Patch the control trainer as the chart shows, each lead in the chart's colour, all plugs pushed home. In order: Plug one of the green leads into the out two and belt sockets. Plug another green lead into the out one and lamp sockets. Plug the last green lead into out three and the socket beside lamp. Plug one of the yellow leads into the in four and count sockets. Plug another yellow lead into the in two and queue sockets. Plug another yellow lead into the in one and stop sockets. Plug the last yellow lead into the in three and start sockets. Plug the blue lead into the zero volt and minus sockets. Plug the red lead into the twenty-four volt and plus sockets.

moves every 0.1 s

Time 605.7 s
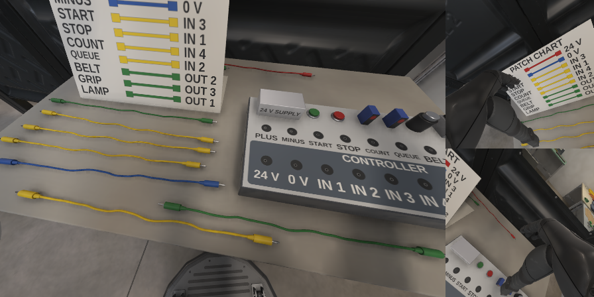C556 R556484314500600500494500600096t515488623i521606624m504606625r487607622l472604602e601492258 L439484320500600500506500400096t515512623i521394624m504394625r487393622l472396602e405491254 E496534

R500499499 L500499499
R500497498 L500496498
R500491496501500500500e499496502 L500491496501500500500e502498505
R500484495e499490501 L500484495e503494506
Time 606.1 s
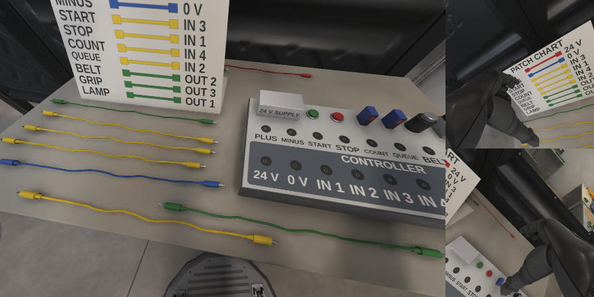C556 R557484314500600500494500600096t515488623i521606624m504606625r487607622l472604602e601492258 L439483320500600500506500400096t515512623i521394624m504394625r487393622l472396602e406491254 E496534

R500477494e499482499 L500478494e503487505
R500474495e498477498 L500474495e506481503
R500470497501500500500e496473497 L500470497501500500500e508477502
R500468499e493471497 L500467499e512475501
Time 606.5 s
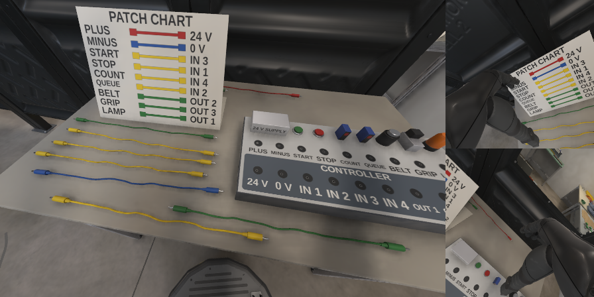C552 R556486321500600501493499600096t515488623i521606624m504606625r487607622l472604602e600497265 L439486327500600501507501400096t515512623i521394624m504394625r487393622l472396602e407498263 E496534

R499471500e494472496 L500471499e511476499
R499476499e496475495 L500476499e508478498
R500480499e498479496 L500480499e505481498
R500478499e497478496 L500478500e507480498
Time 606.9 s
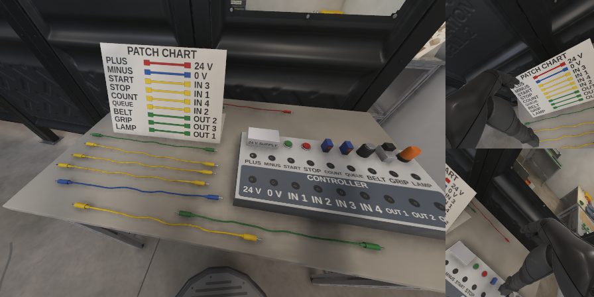C548 R555490330500600501493499600096t515488623i521606624m504606625r487607622l472604602e597501272 L438490335500600501507501400096t515512623i521394624m504394625r487393622l472396602e410503270 E496534

R500477499e497477496 L500477499e507479498
R500477499e497477495 L500478499e506479497
R500479499e498478496 L499479499e505480498
R500478500e497477496 L499479500e507479498
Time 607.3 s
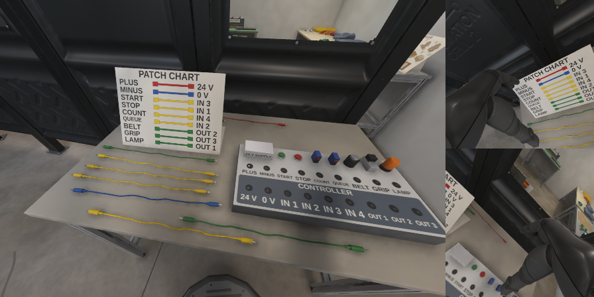C545 R555493337500600501493499600096t515488623i521606624m504606625r487607622l472604602e596504277 L437493342500600501507501400096t515512623i521394624m504394625r487393622l472396602e412506276 E496534

R499478500500500500500e497477496 L500478500e507479498
R499478500e496477496 L500478500e508478498
R499479500e497478497 L500479500500500500500e507479498
R500479500e497478497 L499479500e507479498
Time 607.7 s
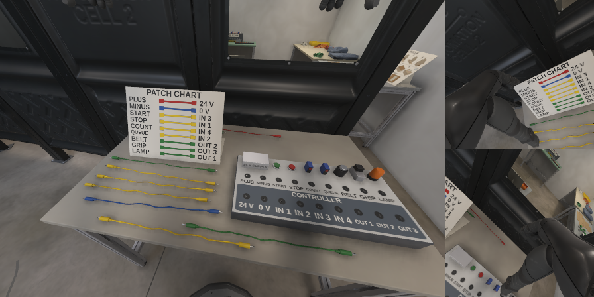C542 R554496343500600501493499600096t515488623i521606624m504606625r487607622l472604602e594505282 L437496349500600501507501400096t515512623i521394624m504394625r487393622l472396602e414509281 E496534

R500479500e497478497 L500479500e507480498
R500479500500500500500e497478497 L500480500e507480498
R500479500e496478497 L500480500500500500500e507480499
R500479500e496479498 L499479500e508480499
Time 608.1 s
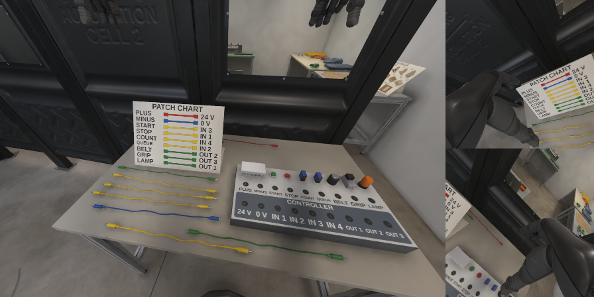C540 R554497348500600501493499600096t515488623i521606624m504606625r487607622l472604602e593506285 L436498353500600501507501400096t515512623i521394624m504394625r487393622l472396602e416509285 E496534

R499480500500500500500e496480499 L500480500e508481500
R499481500e497480499 L500482501e507482500
R499485501e499482499 L499485501499500500500e505485502
R500489501499500500500e501486500 L499489500e503490503
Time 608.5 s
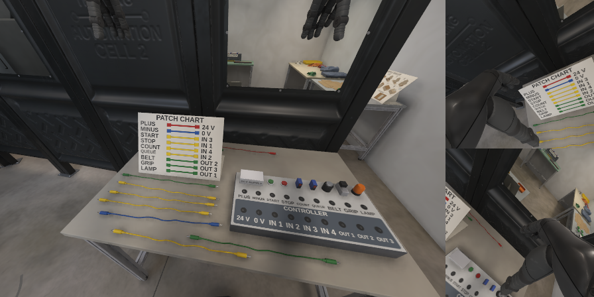C538 R553500354500600500493500600096t515488623i521606624m504606625r487607622l472604602e592509289 L436501359500600500507500400096t515512623i521394624m504394625r487393622l472396602e418513289 E496534

R500495501 L500495500e503497504
hold
hold
hold
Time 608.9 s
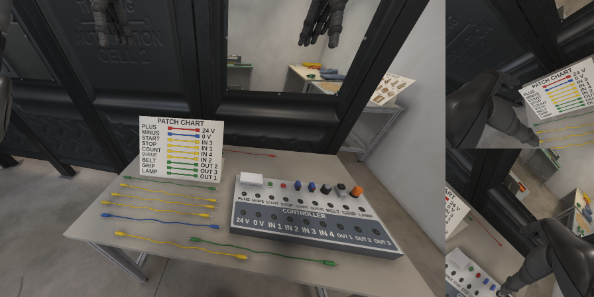C537 R553502355500600499493501600096t515488623i521606624m504606625r487607622l472604602e592509290 L436502360500600500507500400096t515512623i521394624m504394625r487393622l472396602e419514291 E496534

hold
hold
E503500
E511500
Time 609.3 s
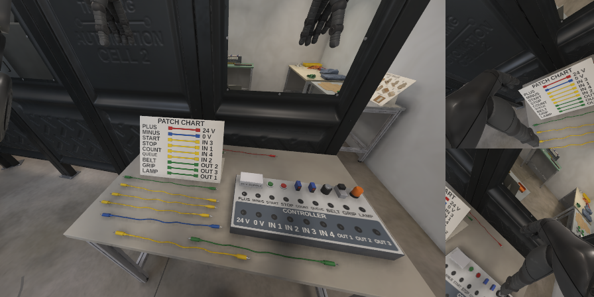C537 R553502355500600500493500600096t515488623i521606624m504606625r487607622l472604602e592509290 L436502360500600500507500400096t515512623i521394624m504394625r487393622l472396602e419514291 E497534

E516501
E514501
hold
hold
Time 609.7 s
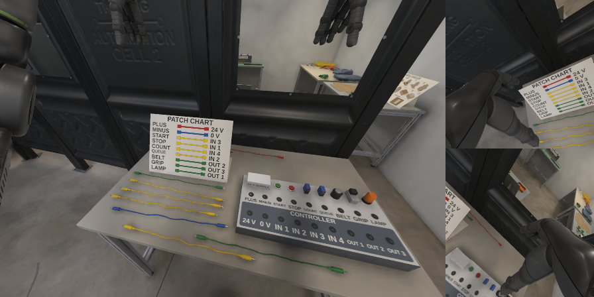C538 R561502352500600500499500600096t515488623i521606624m504606625r487607622l472604602e595509284 L444502364500600500501500400096t515512623i521394624m504394625r487393622l472396602e423514296 E500534

hold
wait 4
Ri499500500m500493500r500499500
Ri497500500m500467494r500480501l501492504
Ri495500500m501444473r501448487l503463506
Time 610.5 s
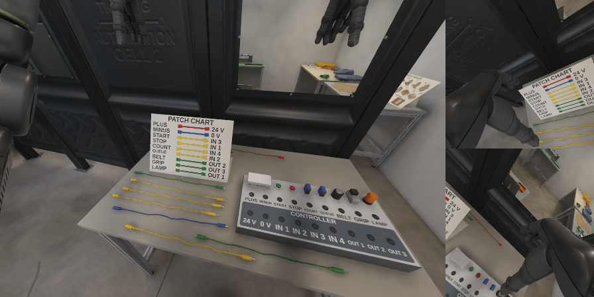C538 R561502351500600500499500600093t515488623i519606624m504586623r487595623l472600605e595509284 L444502364500600500501500400096t515512623i521394624m504394625r487393622l472396602e423514296 E500534

Ri495500500m502448456r502436457l507439486
Rm501470460r502456447l507444457
Rr502484459l505472452
Rr501498485l501496470
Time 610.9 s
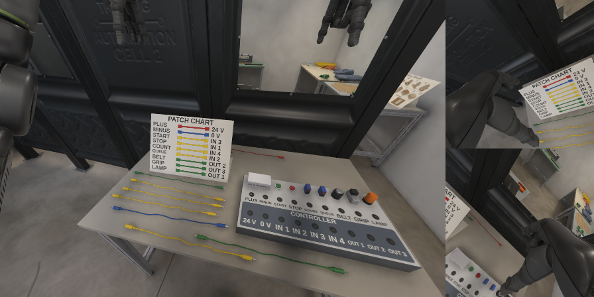C538 R561502351500600500499500600072t515488623i515605624m506544580r490540572l480538570e595509284 L444502364500600500501500400096t515512623i521394624m504394625r487393622l472396602e423514296 E500534

Rm501499494r500500498l500501493
Rr500500498l500500498
Rr500500498l500500498 Li499500500m500505500r500501500
Rm500500499l500500498 Li497500500m500529496r500518501l500505503
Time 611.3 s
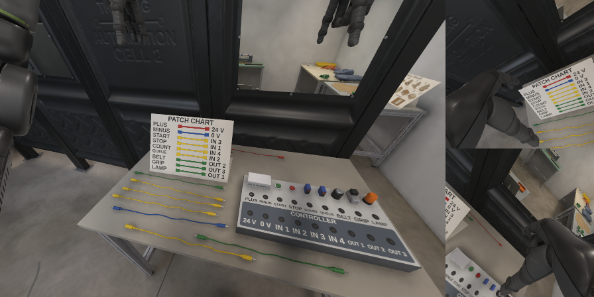C538 R561502351500600500499500600072t515488623i515605624m506543575r490540568l479539561e595509284 L444502364500600500501500400096t515512623i521394624m504395625r487393622l472396602e423514296 E500534

Rr500500498 Li496500500m501554477r500547490l503533506
Li495500500m502554460r502563461l507560489
Lm502533455r503546449l507559460
Lm501511470r502521459l503532455
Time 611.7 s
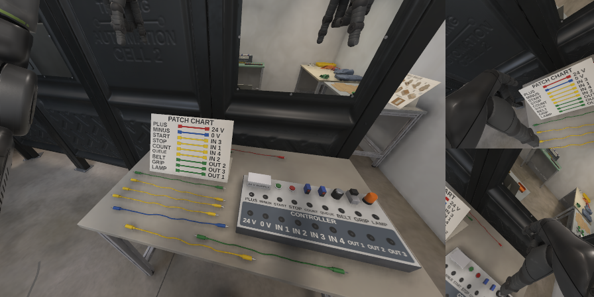C538 R561502351500600500499500600072t515488623i515605624m506543574r490540566l479539560e595509284 L444502364500600500501500400072t515512623i515395624m506455582r490459580l478461581e423514296 E500534

hold
Lm500501496r500501496l500498489
Lr500499495l501500495
R499499498
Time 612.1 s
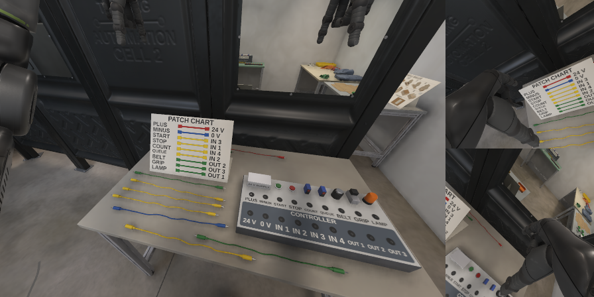C538 R561502351500600500499500600072t515488623i515605624m506543574r490540566l479539560e595509284 L444502364500600500501500400072t515512623i515395624m506457575r490460570l478461562e423514296 E500534

R497500499500500502500
R493502500500499504500 Lr500500499l500500499
R489504501500498506500
R485505501499496509500e504505501
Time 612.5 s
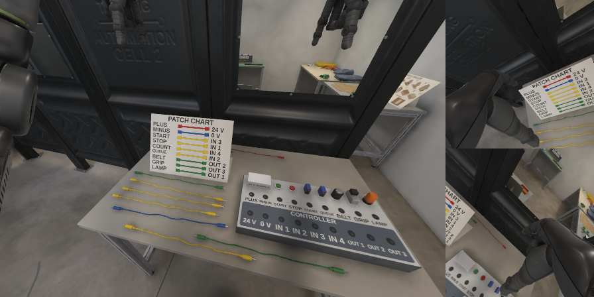C538 R558503352494600499497500600072t515488623i515605624m506543574r490540566l479539560e596510285 L444502364500600500501500400072t515512623i515395624m506457574r490460566l479461560e423514296 E500534

R481507500499496512500e506505501
R477508499498495515500e507508502
R474508498497495518500e507511504
R471507497495495521500e506512505
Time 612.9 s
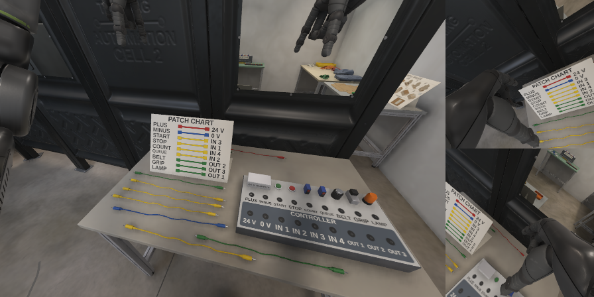C537 R548507352474596495490503599072t515488623i515605624m506543574r490540566l479539560e598513285 L444502364500600500501500400072t515512623i515395624m506457574r490460566l479461560e423514296 E500534

R468506494493495523500e507514504
R465504491491495526500e509515503
R465501488490495529500e510517505
R465497485487495531500e511518503
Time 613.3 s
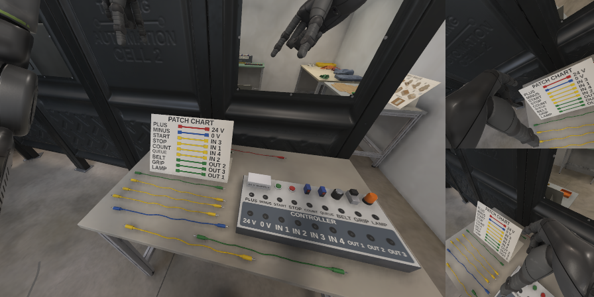C537 R534508348444580481481510598072t515488623i515605624m506543574r490540566l479539560e601518287 L444502364500600500501500400072t515512623i515395624m506457574r490460566l479461560e423514296 E500534

R467493483483496533500e511520503
R470487481479496535500e511520502
R475482479476497537500e512522503
R480477479472497538500e513524501
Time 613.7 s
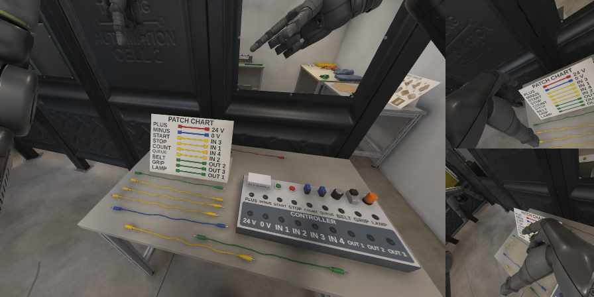C537 R521501340417539460469526591072t515488623i515605624m506543574r490540566l479539560e606526288 L444502364500600500501500400072t515512623i515395624m506457574r490460566l479461560e423514296 E500534

R487472481468497539500e513524500
R495469485463497539500e513522498
R503468491459496539500e513523497
R512467498456496538500e513524496
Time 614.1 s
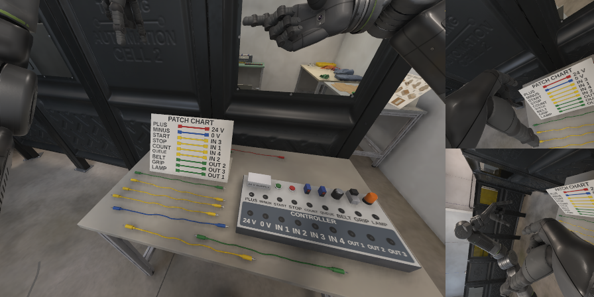C538 R520487335416472454446546571072t515488623i515605624m506543574r490540566l479539560e611534287 L444502364500600500501500400072t515512623i515395624m506457574r490460566l479461560e423514296 E500534

R520470506453495537500e513525495
R527475513449494537500e513525494
R532484521446492537500e513524493
R535494528445491536500e513526491
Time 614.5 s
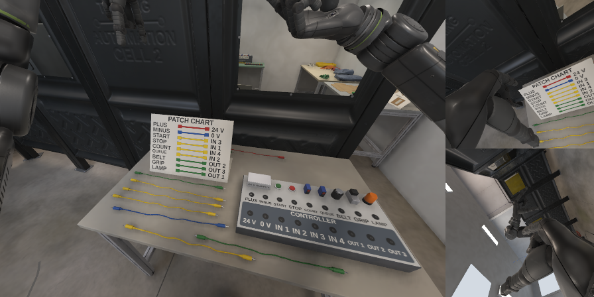C537 R532476343447416489418548531072t515488623i515605624m506543574r490540566l479539560e616543284 L444502364500600500501500400072t515512623i515395624m506457574r490460566l479461560e423514296 E500534

R536505534444490534500e512522490
R535518537443489533500e511522490
R533530538441488532500e512521487
R528544537441487532500e511521487
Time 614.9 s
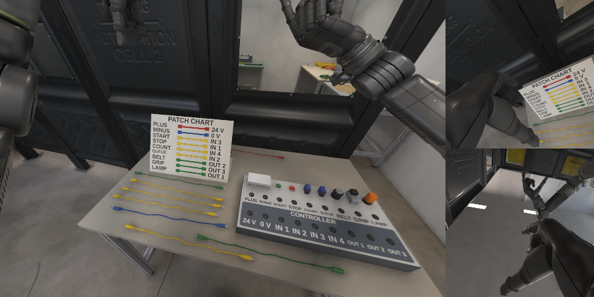C537 R545483358478414545402521494072t515488623i515605624m506543574r490540566l479539560e621552280 L444502364500600500501500400072t515512623i515395624m506457574r490460566l479461560e423514296 E500534

R522553532441487531500
R515563526442487530500
R510571518441487529500
R506578510440489527500
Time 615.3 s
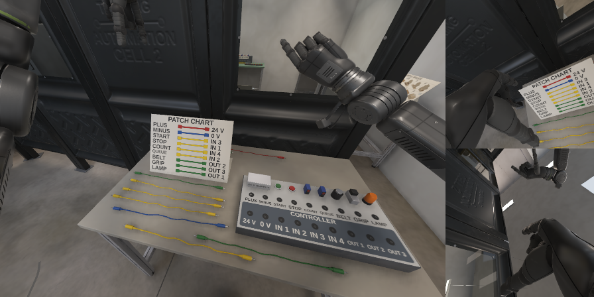C537 R553513372491475596409463482072t515488623i515605624m506543574r490540566l479539560e625559274 L444502364500600500501500400072t515512623i515395624m506457574r490460566l479461560e423514296 E500534

R506578500442493523500e510510482
R506575491445497518500e509511483
R505568483450500514500e507511485
R506561478454502511500e507507485
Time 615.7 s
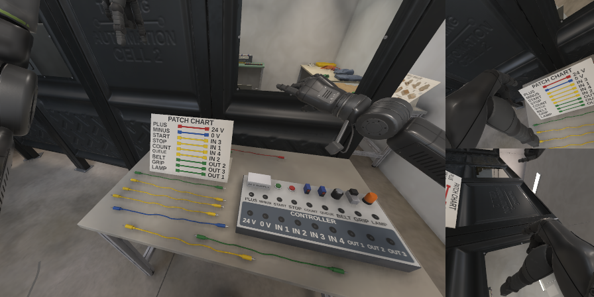C537 R555544369485542590421440515072t515488623i515605624m506543574r490540566l479539560e628563268 L444502364500600500501500400072t515512623i515395624m506457574r490460566l479461560e423514296 E500534

R508555474458504510500e506505486
R513548472461507509500e506504486
R520539473464510508500e506502485
R527530476468513507500e506500485
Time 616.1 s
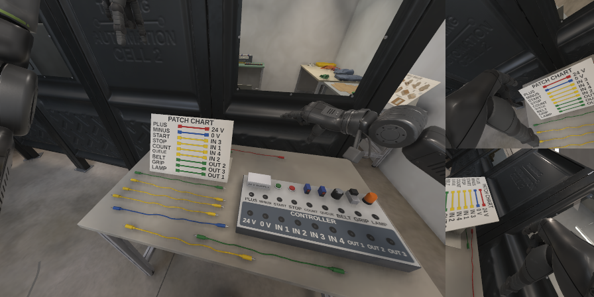C537 R560562359485576563430446547072t515488623i515605624m506543574r490540566l479539560e631565261 L444502364500600500501500400072t515512623i515395624m506457574r490460566l479461560e423514296 E500534

R530524478471515506500e506499485
R529520478474516505500e505499487
R527515479477516504500e504498489
R524513480480515504500e504498489
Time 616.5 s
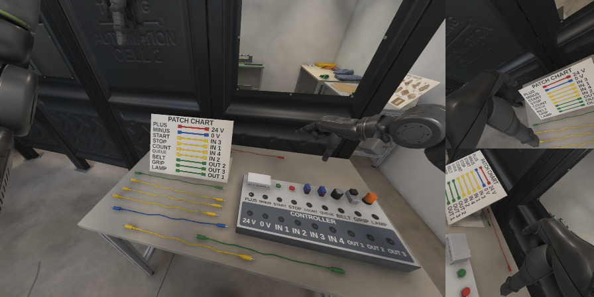C537 R572571350488593535447464577072t515488623i515605624m506543574r490540566l479539560e633564256 L444502364500600500501500400072t515512623i515395624m506457574r490460566l479461560e423514296 E500534

R520510482484513503500e503498490
R518508483486512502500e503498491
R514505485488510502500e502498493
R511504488490508501500e501499497
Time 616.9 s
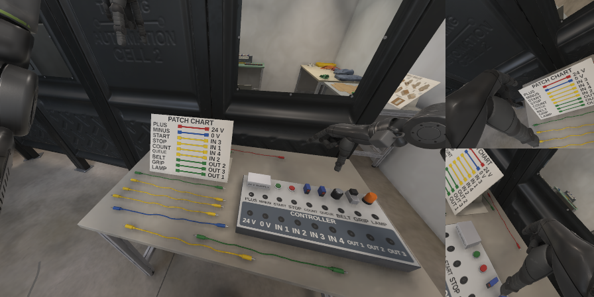C537 R580576342488598517463480591072t515488623i515605624m506543574r490540566l479539560e634563252 L444502364500600500501500400072t515512623i515395624m506457574r490460566l479461560e423514296 E500534

R508502491493506501500e501499497
R504501493496504500500
R501499496
hold
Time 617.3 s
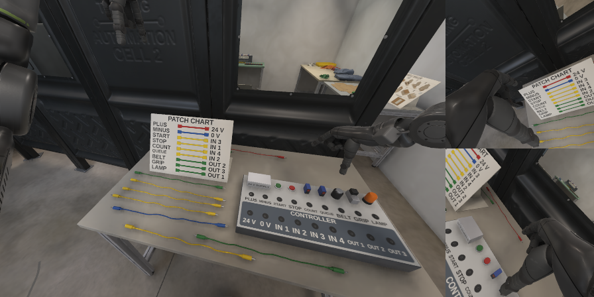C537 R582576340489599513468484593072t515488623i515605624m506543574r490540566l479539560e635562251 L444502364500600500501500400072t515512623i515395624m506457574r490460566l479461560e423514296 E500534

hold
R499499499500500500500
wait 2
L498501498i500502501
L496514493500503498500t500494502i500512502
L494529486499507495500t500489502i500517502e462531504
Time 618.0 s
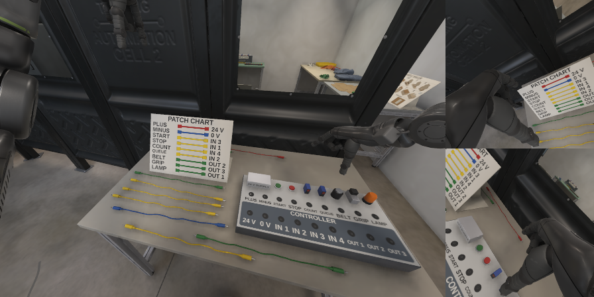C537 R582576340489599512468484593072t515488623i515605624m506543574r490540566l479539560e635562251 L444503363501600500500500400069t515512623i515398625m506457574r490460566l479461560e421516297 E500534

L491544480498511493500t500489501e446541498
L489551477498512492500t500489500i500510500e440541488
L490556475497513492500t500491499i500510499e441540480
L492556474497514491500t500490500i500510500e448541478
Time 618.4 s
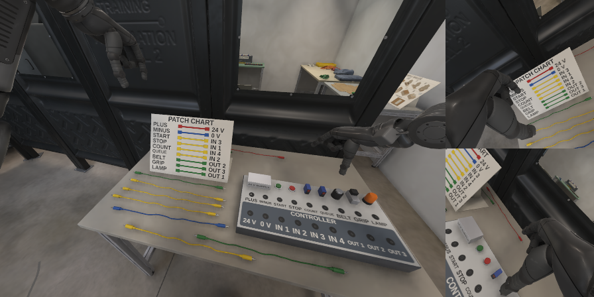C537 R582576340489599512468485593072t515488623i515605624m506543574r490540566l479539560e635562251 L442522356509600497485499401046t515497625i515415626m506457574r490460566l479461560e399532293 E500534

L493556474497514491500t500488500i500511500
L492557475497514491500t500488500i500512500
L492556475497513491500t500490500i500512500
L491557475497514491500t500491500i500506500
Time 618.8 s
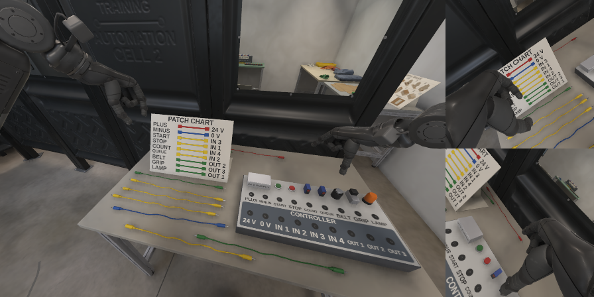C537 R582576340489599512468485593072t515488623i515605624m506543574r490540566l479539560e635562251 L439547345520597491466498406024t515483625i515431626m506457574r490460566l479461560e384550284 E500534

L492555476497514491500t500491500i500505500
L492553477497513491500t500494500i500502500
L493546480498511493500t500493498i501511497m500500499r500500499l500500499
L494535484498508495500t500499500i500501500m500499500l501500500
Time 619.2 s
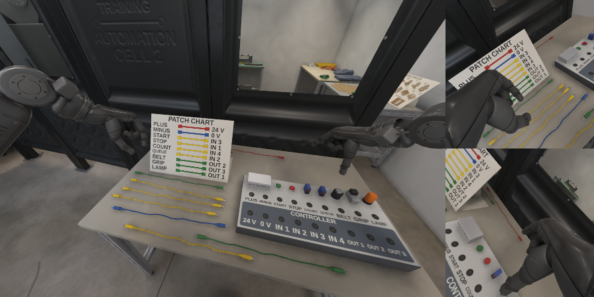C537 R582576340489599512468484593072t515488623i515605624m506543574r490540566l479539560e635562251 L437566337528595484451500413012t515474624i516438624m506457574r490460566l479461559e375563272 E500534

L497520491499505497500t500497499i500503499
Lt501488497i501510497m500500498r500500498l500500499
Lt500499500i499498500m500500501r500500501l500500501
Lt500498500i500501500m500501500r500500501l500499500
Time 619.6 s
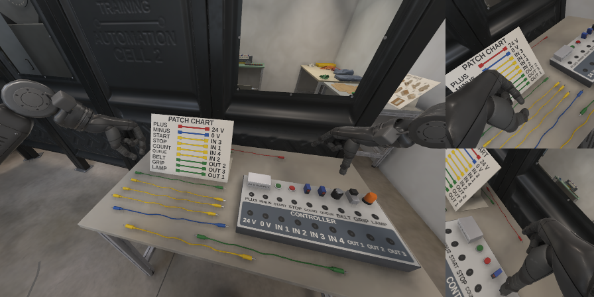C537 R582576340489599512468484593072t515488623i515605624m506543574r490540566l479539560e635562251 L436570335529594482448500414005t516469623i516441624m506456574r490460565l479461559e373566268 E500534

Lt499505502i499491502m500500501l500500501
hold
hold
L500499499
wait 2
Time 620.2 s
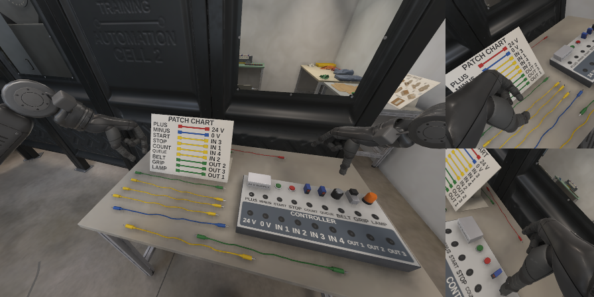C537 R582576340489599512468484593072t515488623i515605624m506543574r490540566l479539560e635562251 L436570335529594482448500414012t515472624i515435625m506456574r490460566l478461560e373566268 E500534

B502500503
B511499515
L499499500 B525498533
B538497549
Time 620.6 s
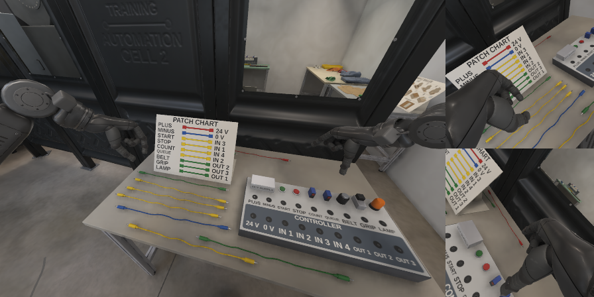C537 R582575341489598513468484593072t515488623i515605624m506543574r490540566l479539560e635563254 L436569336529594483448501414012t515472624i515435625m506456574r490460566l478461560e373566271 E500534

B545497559
B546497560
B542498555
B531498541
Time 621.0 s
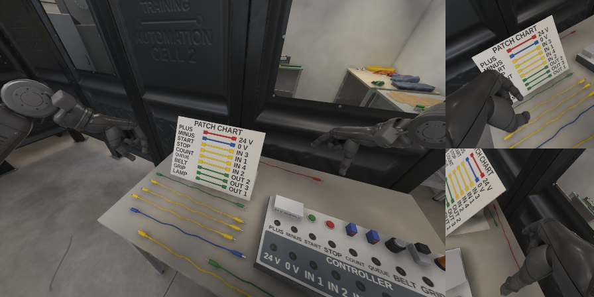C538 R582577340489599512468485593072t515488623i515605624m506543574r490540566l479539560e634562254 L436570335529594482448499414012t515472624i515435625m506456574r490460566l478461560e371565266 E500534

B516499523
hold
hold
hold
